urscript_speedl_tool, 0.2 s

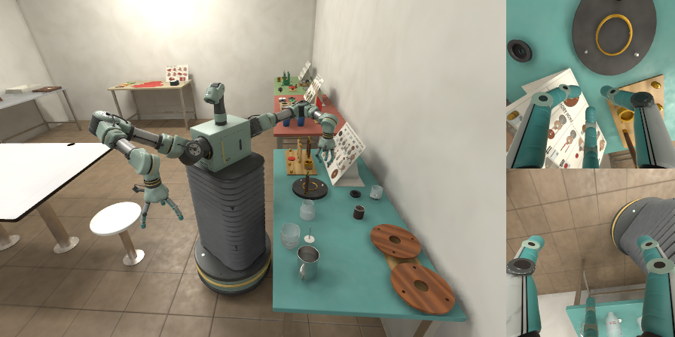R -397 648 758, 0 100 0, 68 0 73, 142, tips 0 -82 147, 71 41 147, -71 41 147. L 400 703 1265, 0 100 0, -100 0 -9, 35, tips 0 26 146, 22 -12 146, -22 -12 146. Base. Camera 867, -2 50 86, 100 4 0

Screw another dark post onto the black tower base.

speedl(in_tool([0.000, 0.000, 0.000, 0.00, 0.00, 0.00]), a=5) # right
rq_move(0) # right
set_thumb([0.000, 0.000, 0.000]) # right
set_index([0.000, 0.000, 0.000]) # right
set_middle([0.000, 0.000, 0.000]) # right
speedl(in_tool([-0.223, -0.016, 0.004, -0.02, 0.01, -0.72]), a=5) # left
rq_move(193) # left
set_thumb([0.000, 0.000, 0.000]) # left
set_index([0.000, 0.000, 0.000]) # left
set_middle([0.000, 0.000, 0.000]) # left
set_base([0.000, 0.000, 0.00])
